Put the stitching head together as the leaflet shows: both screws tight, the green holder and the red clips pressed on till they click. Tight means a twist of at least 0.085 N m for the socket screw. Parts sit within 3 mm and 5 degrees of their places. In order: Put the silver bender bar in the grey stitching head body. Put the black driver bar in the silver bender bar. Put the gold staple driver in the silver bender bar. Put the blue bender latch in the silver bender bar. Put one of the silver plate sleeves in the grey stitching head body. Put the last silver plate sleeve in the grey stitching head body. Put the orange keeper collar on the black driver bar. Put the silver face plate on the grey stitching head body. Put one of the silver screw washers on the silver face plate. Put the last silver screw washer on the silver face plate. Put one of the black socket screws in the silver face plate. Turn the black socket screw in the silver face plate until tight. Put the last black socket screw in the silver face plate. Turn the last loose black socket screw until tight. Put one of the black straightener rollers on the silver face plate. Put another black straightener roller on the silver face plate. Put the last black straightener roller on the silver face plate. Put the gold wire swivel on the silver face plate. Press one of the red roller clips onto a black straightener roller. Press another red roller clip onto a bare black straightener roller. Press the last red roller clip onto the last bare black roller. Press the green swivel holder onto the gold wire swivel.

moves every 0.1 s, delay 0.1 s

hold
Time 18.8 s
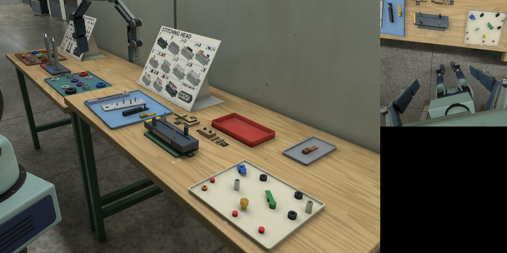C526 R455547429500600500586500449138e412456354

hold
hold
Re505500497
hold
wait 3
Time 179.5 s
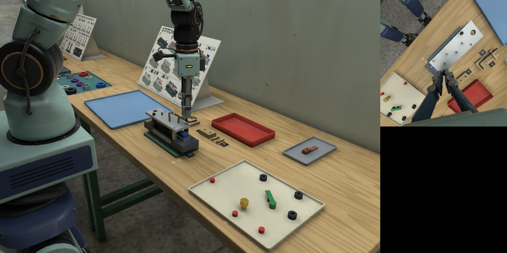C526 R497601478500600500484500599007e467470423

hold
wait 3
R500502500
R499503499
R499504499
R500504500
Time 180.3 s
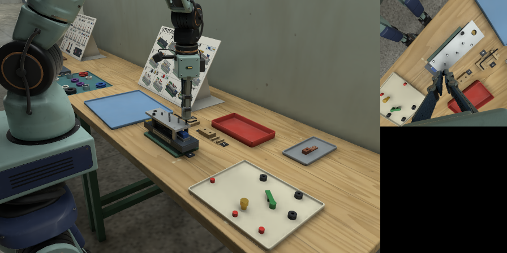C526 R496602478500600500484500599007e467470423

R500503500
R500502500
R499503500
R499504500
hold
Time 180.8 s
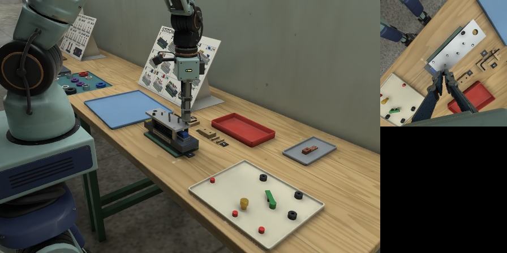C526 R496604478500600500484500599007e468471423

hold
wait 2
R501503499
R501505499500504500500
R500504500500523500500
R500503500500544500500
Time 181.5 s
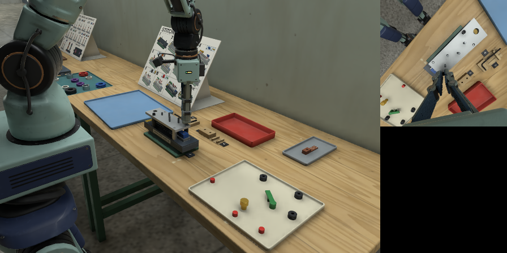C526 R496605478500600500491500600007e468471425

R500503500499554500500
R500503500499555500500
R500503500500555500500
R500503500500555500500
R500503500499556500500
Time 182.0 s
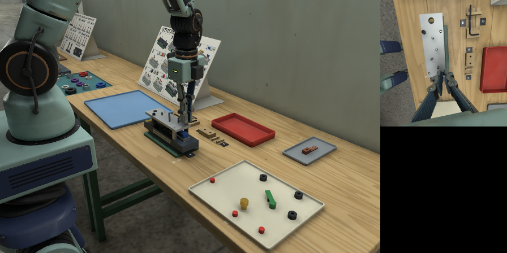C526 R497605478500600500579500561007e462469431

R500503500499556500500
R500503500500555500500
R500503500500555500500
R500503500500556500500
R500503500500556500500
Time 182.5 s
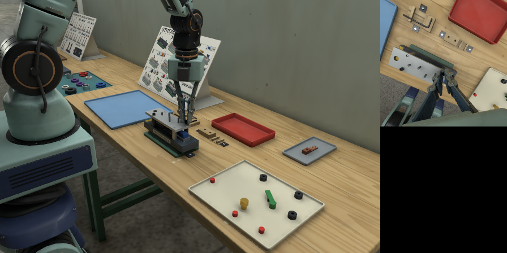C526 R498605478500600500596500472007e458468436

R500503500500556500500
R500503500500556500500
R500503500500556500500
R500503500500555500500
R500503499500555500500
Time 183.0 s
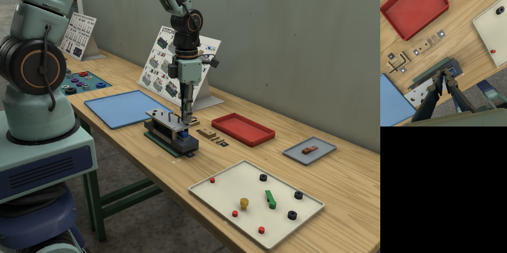C526 R498605477500600500523500403007e452468442

R500503499500555500500
R500503499500556500500
R500503499500555500500
R500503499499555500500
R500503499499555500500
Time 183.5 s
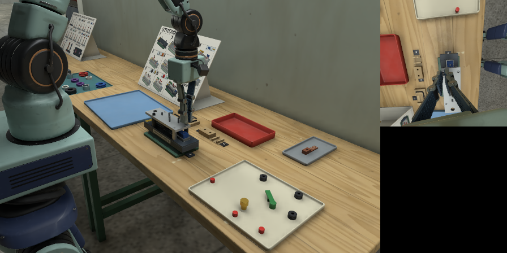C526 R497605477500600501427501432007e447469448

R500503499500556500500
R500503500500552500500
R500503500499533500500
hold
R500503500500502500500
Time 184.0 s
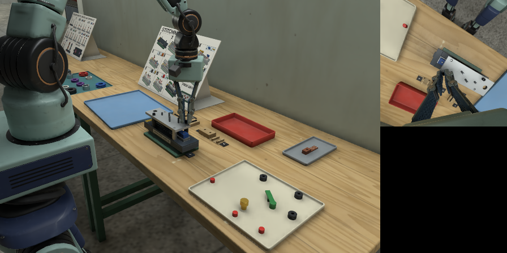C526 R496605477500600500401500514007e442470454

hold
hold
R500503500500500500514
R500503500500500500509
hold
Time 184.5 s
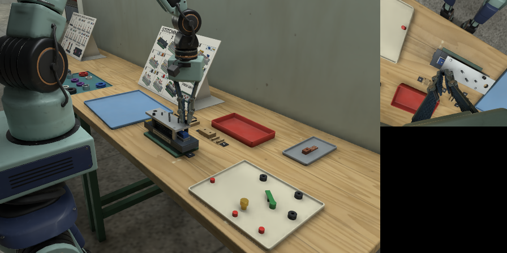C526 R496605477500600500401500516009e442470454

hold
R500503500499497500500
R501503500499478500500
R502502500500457500500
R502502499500448500500
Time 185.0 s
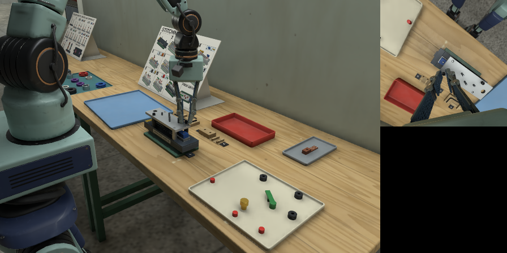C526 R497605477500600500401500483016e444470453

R502502499500445500500
R501502499500445500500
R501502500500446500500
R501503499500445501500
R501502500500445501500
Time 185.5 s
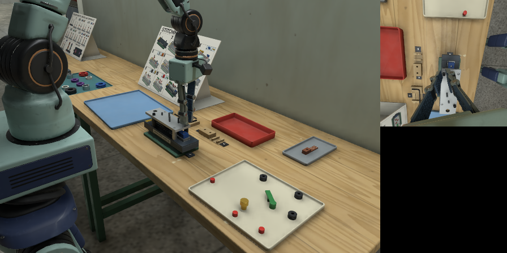C526 R497605477500600500454500411016e448469447

R501502500500446500500
R501501500500445500500
R501501500500446500500
R501502500500446500500
R500501500500446500500
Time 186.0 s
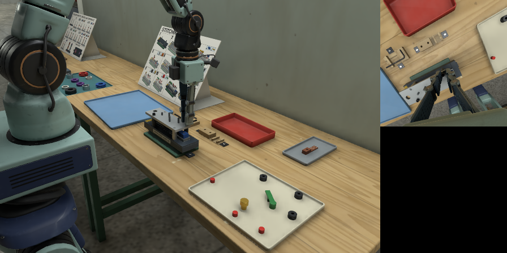C526 R498606477500600500553500415016e454468442

R500500500500446500500
R500500500500447500500
R500500500500447501500
R500500500500447501500
R500501500500447500500
